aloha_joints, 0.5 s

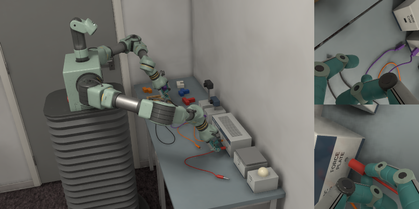R joints 86 44 -115 93 -146 60 63, 623 -296 47, 51 -8 -86, -85 13 -52, 15, tips 0 28 101, 7 2 144, -10 6 146. L joints 91 44 -106 131 -155 92 63, 480 176 138, 47 -2 -88, 88 -5 47, 32, tips 0 -29 103, 18 -10 146, -19 -10 146. Torso joints 388. Base. Camera 122 -1621 1033, 14 88 -46, 98 -19 -7
[1.596, 0.769, -1.850, 2.283, -2.713, 1.609, 1.106, 0.22, 0.000, -0.029, 0.103, 0.018, -0.010, 0.146, -0.019, -0.010, 0.146, 1.502, 0.769, -1.999, 1.629, -2.548, 1.050, 1.105, 0.11, 0.000, 0.028, 0.101, 0.007, 0.002, 0.144, -0.010, 0.006, 0.146, 0.388, 0.000, 0.000, 0.000]

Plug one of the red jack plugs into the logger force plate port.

[1.597, 0.769, -1.850, 2.283, -2.713, 1.609, 1.106, 0.22, 0.000, -0.029, 0.103, 0.018, -0.010, 0.147, -0.019, -0.011, 0.146, 1.501, 0.771, -2.000, 1.632, -2.549, 1.051, 1.107, 0.20, 0.000, 0.028, 0.102, 0.018, 0.009, 0.144, -0.020, 0.012, 0.145, 0.388, 0.000, 0.000, 0.000]
